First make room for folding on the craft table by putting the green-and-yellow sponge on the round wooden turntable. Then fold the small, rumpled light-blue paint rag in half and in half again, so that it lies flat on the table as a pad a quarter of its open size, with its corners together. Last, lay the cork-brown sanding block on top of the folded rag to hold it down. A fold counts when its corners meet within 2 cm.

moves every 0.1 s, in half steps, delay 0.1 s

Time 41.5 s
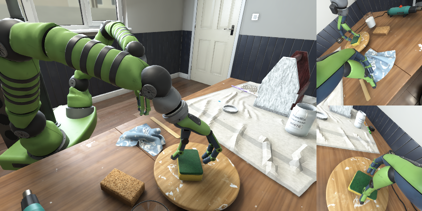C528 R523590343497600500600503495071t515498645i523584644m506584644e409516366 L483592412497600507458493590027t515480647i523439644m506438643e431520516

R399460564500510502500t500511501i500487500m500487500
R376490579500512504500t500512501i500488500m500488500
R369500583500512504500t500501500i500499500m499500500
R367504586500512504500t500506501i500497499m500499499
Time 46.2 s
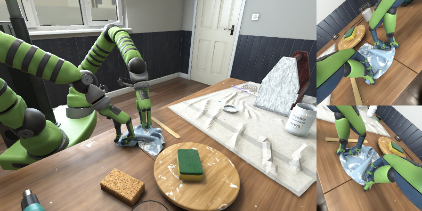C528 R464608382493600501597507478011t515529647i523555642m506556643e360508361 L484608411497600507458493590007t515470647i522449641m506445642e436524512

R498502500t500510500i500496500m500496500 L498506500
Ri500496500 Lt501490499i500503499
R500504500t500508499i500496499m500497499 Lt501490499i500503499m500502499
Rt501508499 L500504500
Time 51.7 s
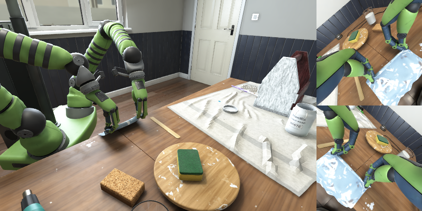C528 R454597385492600504586509450000t514536646i523546642m506548644e350509361 L481597410495600508453491588000t514466646i523453643m506452643e432520512

R564492430 L564492430
R564494430 L564492430
R562492430 L563492432
R559492433 L561494435
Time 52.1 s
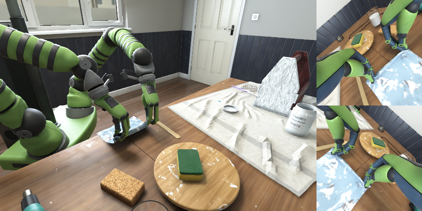C528 R466596372492600504586509450000t514536646i523546642m506548644e358508362 L493596397495600508453491588000t514466646i523453643m506452643e439529499

R555492439 L555494439
R546494448 L547494450
R534494462 L534496462
R520496478 L520496480
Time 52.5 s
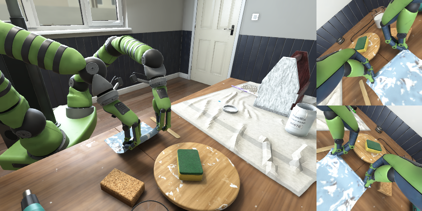C528 R476595361492600504586509450000t514536646i523546642m506548644e366507363 L503596386495600508453491588000t514466646i523453643m506452643e444539486

hold
hold
hold
hold
R482494520 L484494520
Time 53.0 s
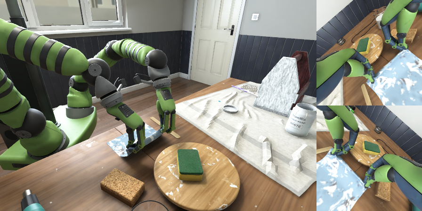C528 R478595358493600504586508450000t514536646i523546642m506548644e368507363 L506595384496600507453491588000t514466646i523453643m506452643e445542482

R468490540 L470490540
R451488562500498500500 L453488562500498500500
R444490571 L444490573
R441502569 L442502573500498500500
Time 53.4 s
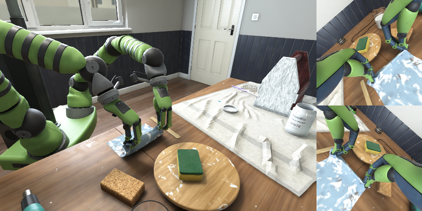C528 R474594363493600504586508450000t514536646i523546642m506548644e364507363 L502594389496600507453492588000t514466646i523453643m506452643e443536489

R443514563 L445514569
R450526556 L450526558
R454532552 L454532552t501487499
R459534543 L461534545
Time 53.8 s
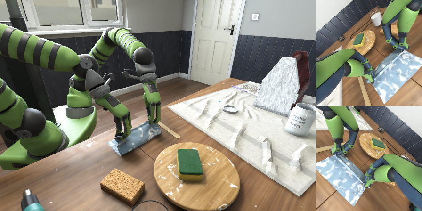C528 R465596375493600504587508451000t514536646i523547642m506548644e357508362 L492596400496600507452492587000t514466646i523453643m506452643e438526502

R464534536 L466534538e490486537
R473532527i498495498 L473532529
R480530520 L480530522
R487530514 L487528514
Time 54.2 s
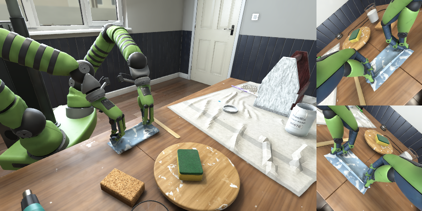C528 R458602381493600504587508451000t514536646i523547643m506548644e355508363 L486603407496600507452492587000t514466646i523453643m506452643e435523509

R491528507i499495498 L493526509
R494518505t501506500i500498499m500498499 L497518506t501492500i499503499m500501500
R494508505t501498500i500503500m501503499 L497510506t501500500i499497500m500497500
R493502505t501492500i500507501m501506500 L495502509t500506500i500494500m500494500
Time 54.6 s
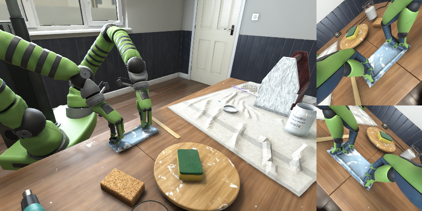C528 R457607383493600504587508451000t514536646i523547643m506548644e356508363 L484607409496600507452491587000t514466646i523452643m506451643e435523509

R491500505t500494500i500504501m500503500 L495500509t500504500i500497500m500497500
R493498505t500491500i500508501m500506501 L495500509t500510501i500494501m500495501
R493498505t500496500i501505501m500502500 L495500509t500507501i500497501m500498501
R493498507t500493500i500510500m500506500 L495500509t500511500i500494500m500494500
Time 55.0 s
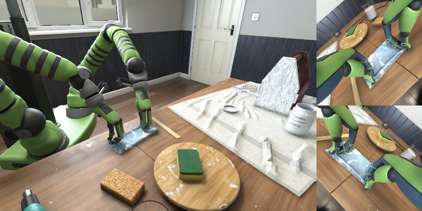C528 R456608383493600504587508451009t515530646i523553643m506554643e356508363 L484608410496600507452492587009t515470646i523447643m506446643e435523510

R491498507t500497500i500506501m500502500e497504492 L495500509i500496500m500497500
R491500507t500493500i500510500m500506500 L495500509t500511499i500491500m500494500
R493500505t500496500i500505500m500503500 L493500509
R493500505t500492500i500509500m500506500 L493500509i500490500m500493500
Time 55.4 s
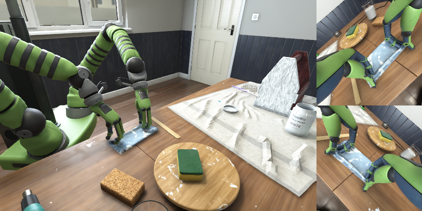C528 R455607384493600504587508451021t515524646i523562644m506559643e355508362 L483608411496600507452492587024t515480647i523441643m506441644e434522511

R492498503 L495500509t500501500i500491501m500494500
Rm500504501 Lm500495500
Rm500503501 Lt500499500m500496501
R498500502i501500501
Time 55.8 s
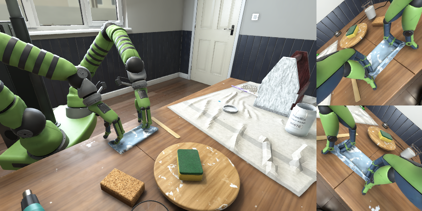C528 R454607385493600504587508451035t515517647i523569643m506565644e354508362 L483608412496600507452492587035t515484646i523433643m506434643e433521513

Ri501499501 Lm499499501
Ri501498501m500501500 Li501498502
Ri500498500 Li501499502m500500501
Ri500498500
Ri500498500 Li500499501m500501500
R498496502t500498500i499500500m500502500 L496498500t500502500i500497501m500499500
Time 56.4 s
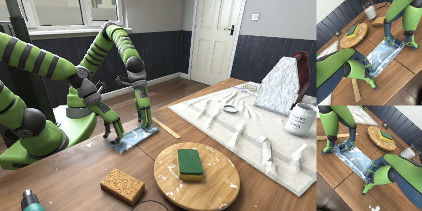C528 R454607385493600504587508451034t515517647i523567644m506566644e354508362 L483607412496600507452492587035t515483647i523433644m506433644e433521513

R496476502i500501500 L496478500i500497500
R496452502i500501500m500502500 L498452502
R498434500m499500500 L511418507500504500500i500499500
R500430500500498500500t500503500i500497500m500497500 L528400517500510500500i500502500m500501500
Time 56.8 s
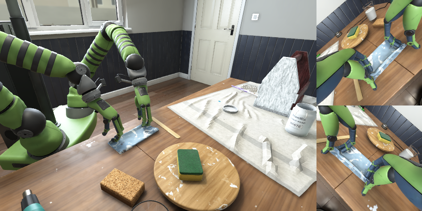C528 R453603385493600504587508451038t515515646i523567644m506568644e352509361 L483603412496600507452492587038t515485646i523431644m506432644e433521513

R502444498500494500500t500504500i500495500m500495500 L563406539500520500500
R502458496500484500500t500501500i500499500m501500500 L593422558500528500500
R504472496500466498500t500505501i499497499m500499500 L615436569500534500500
R504480496500446498500t500501500i500499500m500498500 L621442571500536500500
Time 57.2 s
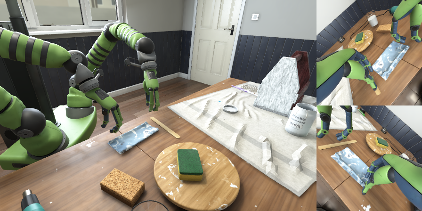C528 R454594384493600504589508456032t515518647i523564644m506565644e348510360 L494588419497600508463491593037t515485647i523433644m506433644e435523517

R503486494500432498500t500503500i500497500m500498500 L614446567500536500500
R503488494500428498500t500506500i500496499m500498499 L604452563500534500500
R503488492500428498500t500499500i500501500m500499500 L589460554500528500500
R503490494502426496500i500502500e502528449 L573466544500522500500
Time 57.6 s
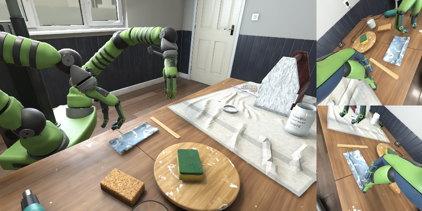C528 R455591383493600501599507493023t515523647i523560643m506563643e344513356 L514579430499600508484492598037t515485647i523433644m506433644e446533518

R505492491502426496500e510530443 L554474534500518500500
R505494491502426498500e519530441 L539480526502512500500
R505496491500426498500e528528446 L522488516502508500500
R503498492500428498500e533526450
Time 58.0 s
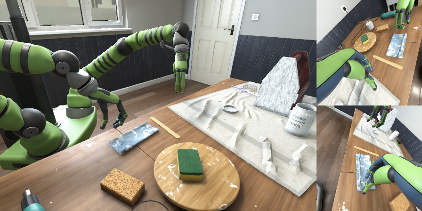C528 R456590381494600499593506536028t515519647i523563643m506562644e345518347 L524574436499600508494492599037t515485647i523433644m506433644e453541511

R505502491500438498500e533522458
R507508489500454498500
R510522485500472498500
R512534481
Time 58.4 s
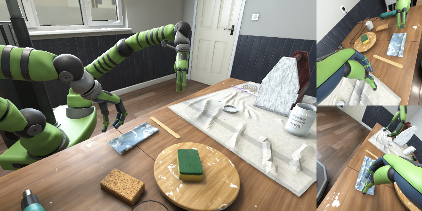C528 R457591379497600497575505566028t515519647i523563643m506562644e350522339 L525574437499600509495491599037t515485647i523433644m506433644e453543509

R512542481
R508538485
R505524491
R502510496
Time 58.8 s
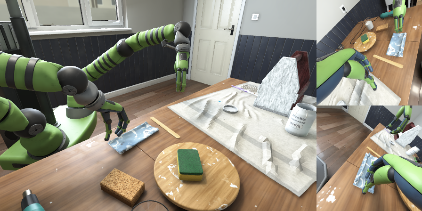C528 R459598376497600497573504568028t515519647i523563643m506562644e354522339 L525574437499600509495491599037t515485647i523433644m506433644e453543509

hold
hold
hold
L479506492500488500500
L456514483500476500500
